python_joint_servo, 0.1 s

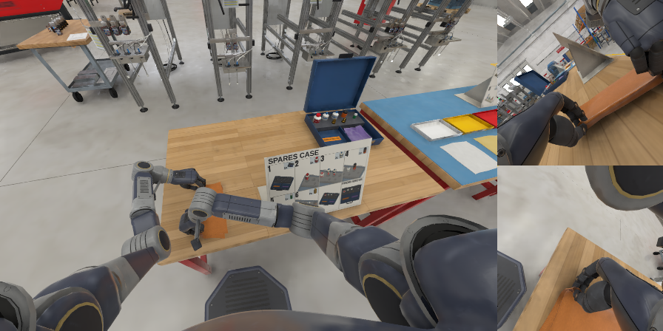R joints -9 37 -67 80 36 -71 -11, 329 151 26, 1 -23 -97, 11 97 -23, 0, tips 16 42 123, 23 55 125, 7 54 124, -10 43 56, -22 41 51. L joints 12 37 8 45 52 -100 -106, 516 154 29, 1 -38 -93, -2 93 -38, 0, tips 16 -43 122, 23 -56 125, 5 -54 124, -10 -43 56, -22 -42 51. Torso joints 636. Base. Head -8 52. Camera 108 -9 690, 61 -9 -79, -14 -99 0
right.servo_j([-0.150, 0.643, -1.163, 1.391, 0.628, -1.245, -0.197])
right.gripper.move(0.000)
right.move_thumb(0.016, 0.042, 0.123)
right.move_index(0.023, 0.055, 0.125)
right.move_middle(0.007, 0.054, 0.124)
right.move_ring(-0.010, 0.043, 0.056)
right.move_little(-0.022, 0.041, 0.051)
left.servo_j([0.217, 0.639, 0.138, 0.789, 0.905, -1.740, -1.850])
left.gripper.move(0.000)
left.move_thumb(0.016, -0.043, 0.122)
left.move_index(0.023, -0.056, 0.125)
left.move_middle(0.005, -0.054, 0.124)
left.move_ring(-0.010, -0.043, 0.056)
left.move_little(-0.022, -0.042, 0.051)
torso.move(0.636)
base.move(0.000, 0.000, 0.000)
head.move(-0.139, 0.907)

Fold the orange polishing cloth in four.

right.servo_j([-0.187, 0.662, -1.154, 1.359, 0.635, -1.241, -0.184])
right.move_thumb(0.017, 0.054, 0.118)
right.move_index(0.022, 0.048, 0.122)
right.move_middle(0.006, 0.048, 0.121)
right.move_ring(-0.010, 0.044, 0.055)
right.move_little(-0.021, 0.041, 0.052)
left.servo_j([0.240, 0.660, 0.141, 0.733, 0.907, -1.744, -1.884])
left.move_thumb(0.016, -0.052, 0.119)
left.move_index(0.022, -0.050, 0.122)
left.move_middle(0.005, -0.049, 0.121)
left.move_ring(-0.010, -0.044, 0.055)
head.move(-0.141, 0.906)
